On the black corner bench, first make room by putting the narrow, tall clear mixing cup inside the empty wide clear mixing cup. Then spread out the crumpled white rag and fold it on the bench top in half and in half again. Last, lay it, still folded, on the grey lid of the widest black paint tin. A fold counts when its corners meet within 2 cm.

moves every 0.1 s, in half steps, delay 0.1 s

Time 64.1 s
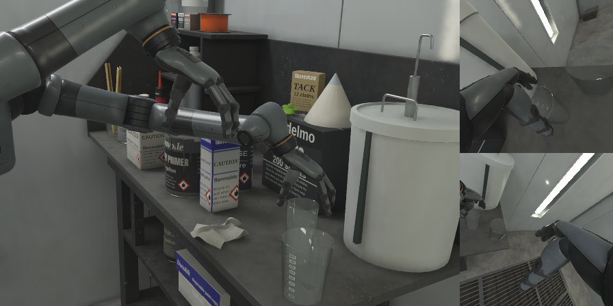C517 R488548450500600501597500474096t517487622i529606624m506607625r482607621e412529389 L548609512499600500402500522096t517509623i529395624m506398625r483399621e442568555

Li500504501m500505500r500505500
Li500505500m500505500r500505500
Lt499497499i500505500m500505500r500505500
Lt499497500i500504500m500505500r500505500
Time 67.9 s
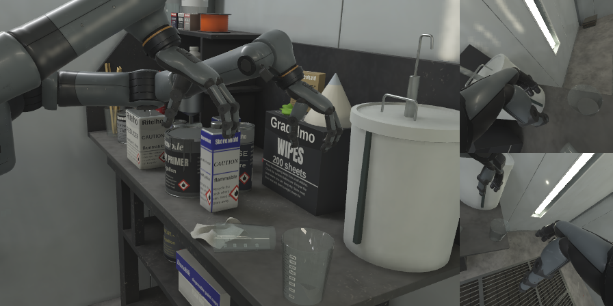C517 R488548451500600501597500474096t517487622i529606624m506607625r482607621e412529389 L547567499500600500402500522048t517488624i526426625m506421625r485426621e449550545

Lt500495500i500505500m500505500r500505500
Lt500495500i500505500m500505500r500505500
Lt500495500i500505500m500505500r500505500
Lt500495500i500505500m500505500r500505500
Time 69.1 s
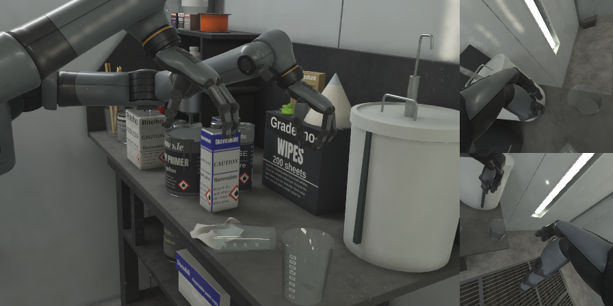C517 R488548450500600501597500474096t517487622i529606624m506607625r482607621e412529389 L547567498500600500402500522011t517470624i524444625m506440625r487444621e449550545

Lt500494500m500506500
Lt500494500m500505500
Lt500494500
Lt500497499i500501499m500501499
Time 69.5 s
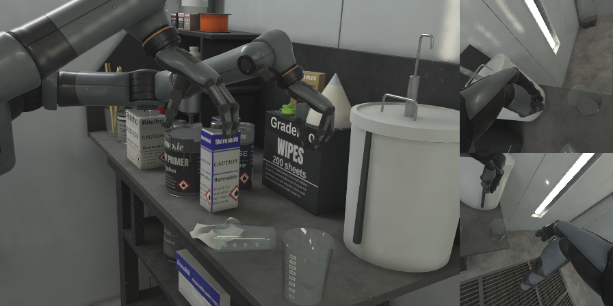C517 R488548450500600501597500474096t517487622i529606623m506607625r482607621e412529389 L547567498500600500402500522000t517463624i524449625m506447625r487449621e449550545

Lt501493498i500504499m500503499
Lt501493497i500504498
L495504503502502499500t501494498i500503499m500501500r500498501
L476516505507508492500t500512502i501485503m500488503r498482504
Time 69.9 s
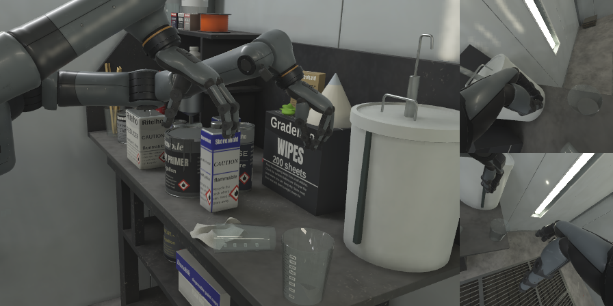C517 R488548450500600501597500474096t517487622i529606624m506607625r482607621e412529389 L547567498500600500402500522000t517460623i524449625m506449624r487449621e449550545

L454528511513512485500t500539502i504461503m500461504r496460503
L437536517517518481500t500553498i505450499m500449500r495449498
L430540520519522480500t500544495
L427542519519522480500i502478494
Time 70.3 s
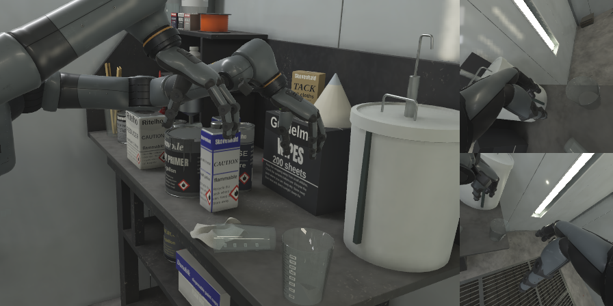C517 R488548450500600501597500474096t517487622i529606623m506607625r482607621e412529389 L539572500510599508405507531060t517491626i527414628m506416629r484412625e444556557

L428544517521522479500t500509497m500489496r499492498
L429544514521520479500m500493498
L428546517521520479500
L429546518519522480500e441494562
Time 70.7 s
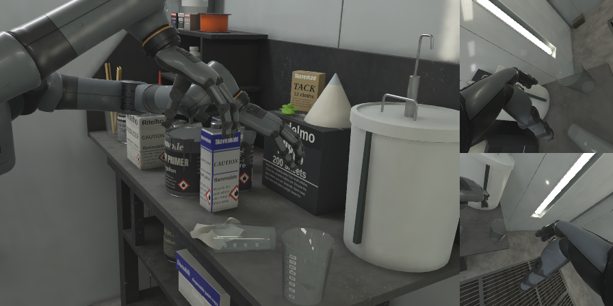C517 R488548450500600501597500474096t517487622i529606624m506607625r482607621e412529389 L524581505529593521413517547096t517515621i529396624m506392624r482391620e432561574

L429546518519522480500e439488558
L429544518521522479500
L429544518522520481500
L431546518521520479500
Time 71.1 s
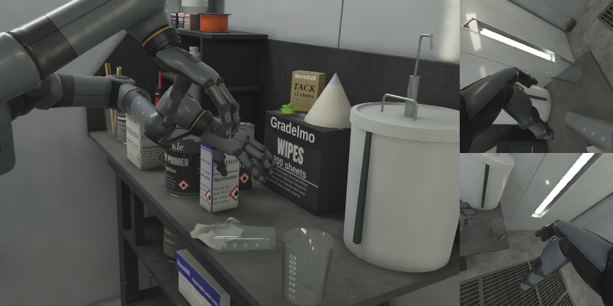C517 R488548451500600501597500474096t517487622i529606624m506607625r482607621e412529389 L509591508548583528426522563096t517515621i529396624m506391624r482391620e419559586

L436548515519522480500
L441552515519522480500
L450554515521520479500
L460556513521520479500
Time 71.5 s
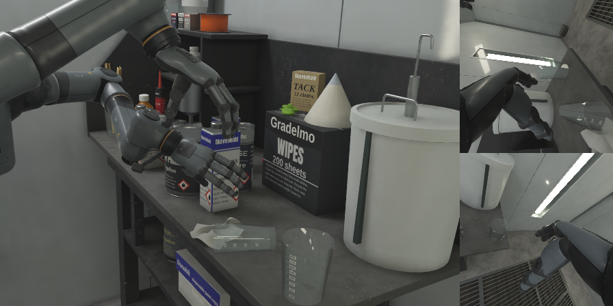C517 R488548450500600501597500474096t517487622i529606624m506607625r482607621e412529389 L496601512565569531441522578096t517515621i529396624m506391624r482391620e407557594

L468558511521520479500
L474558510521522479500
L481558507519522480500e478522506
L486562507520522477500
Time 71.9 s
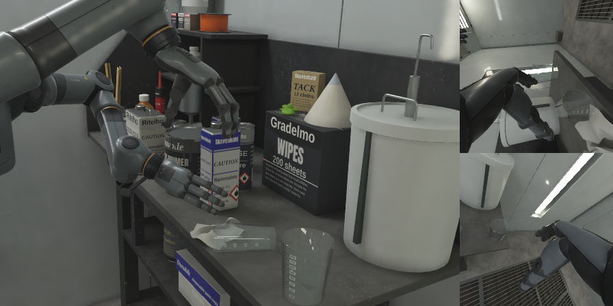C517 R488548450500600501597500474096t517487622i529606624m506607625r482607621e412529389 L488612514580553529457517589096t517515621i529396624m506391624r482391620e400561596

L490564507520522477500
L492566506520522477500
L494564505519520480500
L495558504518518482500
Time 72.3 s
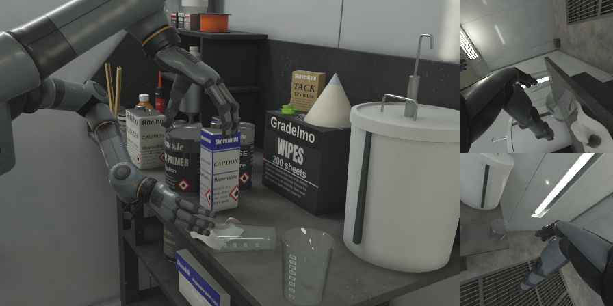C517 R488548450500600501597500474096t517487622i529606624m506607625r482607621e412529389 L486626515592534521474508596096t517515621i529396624m506391624r482391620e396569596

L496544502515514486500
L498522501507508492500
L500506500
hold
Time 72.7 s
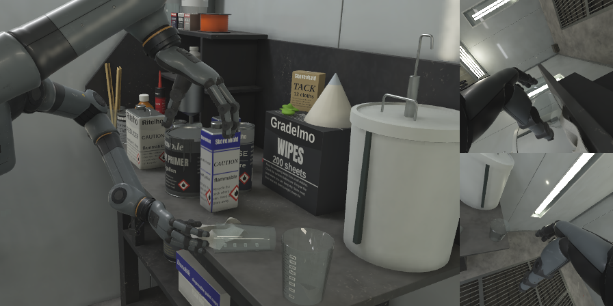C517 R488548450500600501597500474096t517487622i529606624m506607625r482607621e412529389 L486635516596522515485500599096t517515621i529396624m506391624r482391620e395574594

hold
L514502507500504500500
L532508511500508500500
L542510513
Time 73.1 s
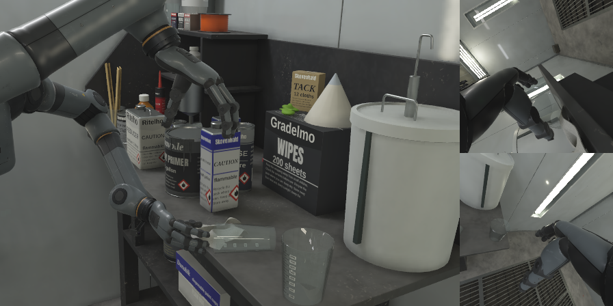C517 R488548450500600501597500474096t517487622i529606624m506607625r482607621e412529389 L487635517597522514486500599096t517515621i529396624m506391624r482391620e396574594

L543508511501504502500
L538504506
L533502504
L518500500
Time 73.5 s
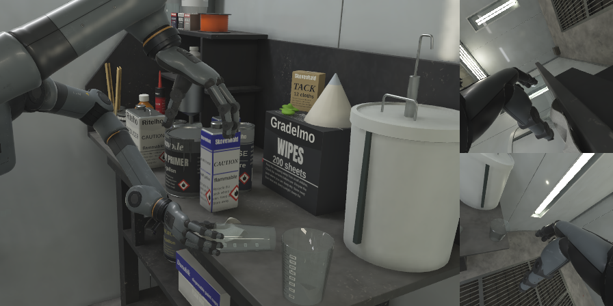C517 R488548450500600501597500474096t517487622i529606624m506607625r482607621e412529389 L496637519597522511489500599096t517515621i529396624m506391624r482391620e401574593

hold
hold
Lt500498501i500502501m500503501r500504501
Lt500496502i500504501m500505501r501507501
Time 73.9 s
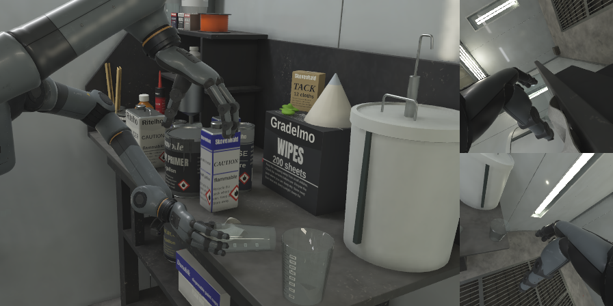C517 R488548450500600501597500474096t517487622i529606624m506607625r482607621e412529389 L498637519597523511489500599096t517515621i529396624m506391624r482391620e402574592

L500500500m500505501
Lt500496501i500505500m500505500r500505500
Lt500497501m500505500r500504500
L500500500i500503500m500505500r500504500
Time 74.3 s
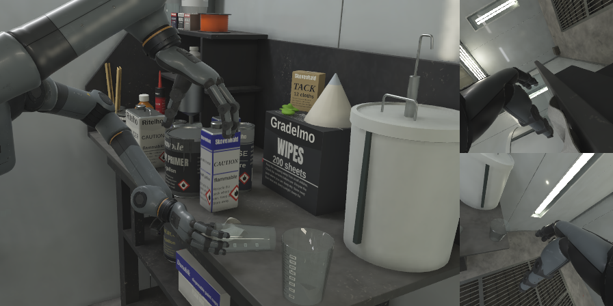C517 R488548450500600501597500474096t517487622i529606624m506607625r482607621e412529389 L498637519597523511489500599094t517510623i528402625m506397625r483399621e402574592

Lt500494501i500504500m500505500r500504500
Lt500492501m500505500r500504500
Li500504500m500505500r500504500
Lt500496500i500503500m500505500r500504500
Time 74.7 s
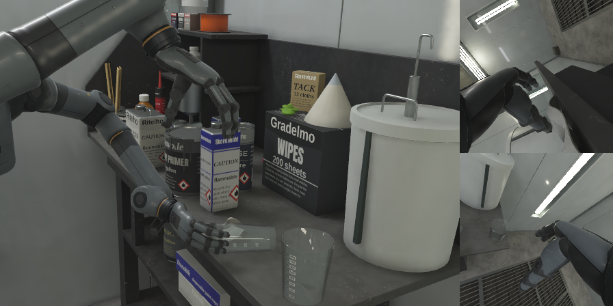C517 R488548450500600501597500474096t517487622i529606624m506607625r482607621e412529389 L498637519597523511489500599082t517503624i528407625m506403624r483404621e402574592

Lt500496500i500504500m500505500r500504500
Lt500496500m500505500r500504500
Lt500501500i500499500m500505500r500505500
Lm500505500r500505500
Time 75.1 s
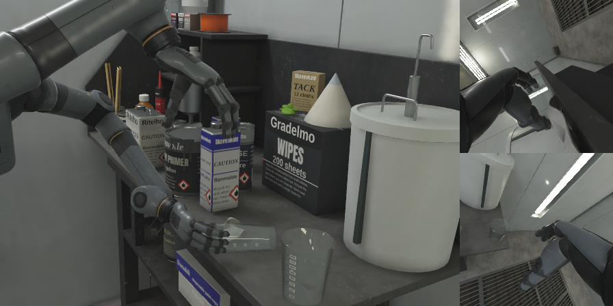C517 R488548450500600501597500474096t517487622i529606623m506607625r482607621e412529389 L498637519597523511489500599074t517500624i528409625m506410625r483409621e402574592

Lm500505500r500505500
Lt500498500m500499500
Lt500491501i500503500m500500499r500502500
Lt500486501i500506500m500501500
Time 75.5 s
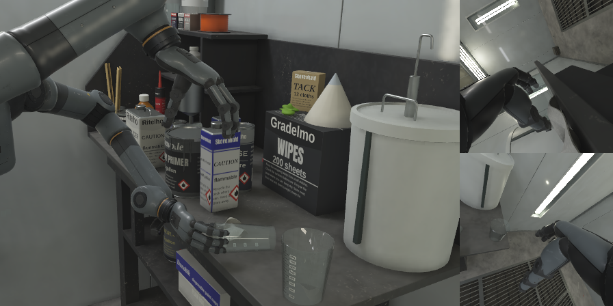C517 R488548450500600501597500474096t517487622i529606624m506607625r482607621e412529389 L498637519597523511489500599075t517501624i528408625m506411625r484414621e402574592

Lt500487501i500507500m500504500
Li500507500m500506500r500501500
Li499508500m500507499r500502500
Lt501490500
Lt501489500
L500496500
L500478500498498501500
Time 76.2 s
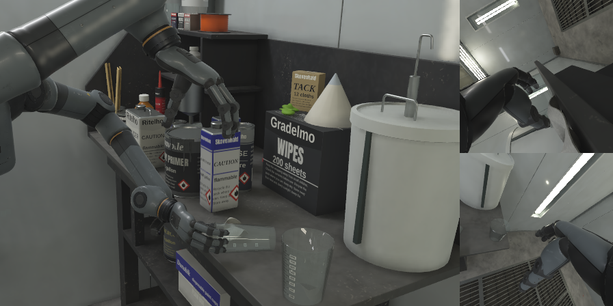C517 R488548450500600501597500474096t517487622i529606624m506607625r482607621e412529389 L498637519597523511489500599069t517497624i527411625m506412624r484416621e402574592

L500458500495496504500
L501446497493494508500e497466512
L505440496489492510500
L508438494485486516500
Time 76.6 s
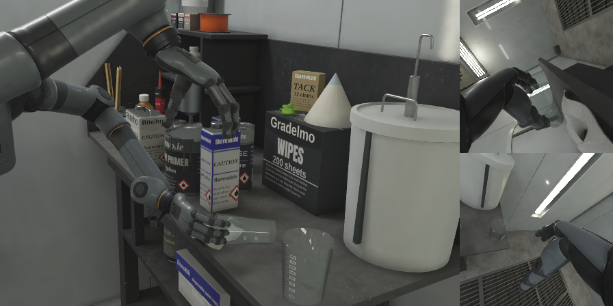C517 R488548450500600501597500474096t517487622i529606624m506607625r482607621e412529389 L498630519596526512486502599069t517497624i527411625m506412624r484416621e401570594

L512442492481482520500
L513442489480480523500
L513442489480480523500
L511444490478480524500
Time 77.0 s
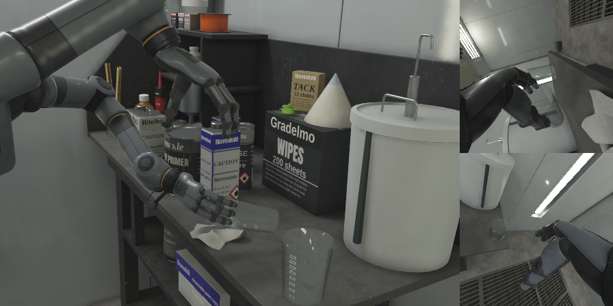C517 R488548450500600501597500474096t517487622i529606624m506607625r482607621e412529389 L500617517589542519474513596069t517497624i527411625m506412624r484416621e402563595

L514444491478478524500
L515444490478478524500
L515444490478480524500
L517444490478480524500
